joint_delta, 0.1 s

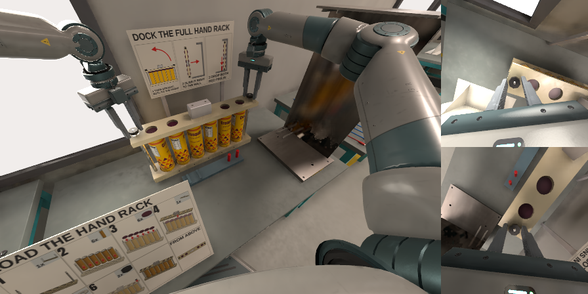R joints 108 32 -103 67 -75 93 -101, 739 -284 285, 0 0 -100, 72 69 0, 39. L joints 126 36 -121 105 -64 75 104, 583 203 284, 0 -1 -100, 72 -69 0, 39. Torso joints 700. Base. Camera 135 -16 624, 66 -14 -73, -21 -98 0

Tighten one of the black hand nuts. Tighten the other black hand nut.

R491501521499487511132500 L535482447500528464848500 T499 B500500500
